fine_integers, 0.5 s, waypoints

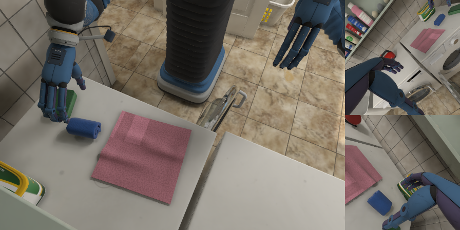R 967 -37 990, 23 -1 -97, 94 27 22, 106, tips 15 -19 142, 23 102 142, 6 102 142, -10 103 137. L 620 416 1087, 0 0 -100, -100 0 0, 116, tips 15 27 139, 23 -111 142, 6 -111 142, -11 -112 137. Camera 1138 324 1508, -42 -18 -89, -42 91 2
96745,-3746,99008,17797,23384,1931,10619,1485,-1910,14152,2298,10226,14194,596,10192,14208,-1047,10318,13741,61981,41642,108650,22202,-22196,-10,11620,1505,2677,13883,2307,-11094,14215,598,-11081,14210,-1056,-11151,13746

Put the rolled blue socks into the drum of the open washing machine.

97588,-2175,97031,17492,23387,2209,10604,1495,-1923,14148,2292,10234,14179,598,10174,14208,-1052,10303,13742,61956,41621,108663,22208,-22206,-5,11620,1505,2678,13883,2307,-11094,14215,598,-11081,14210,-1056,-11151,13746
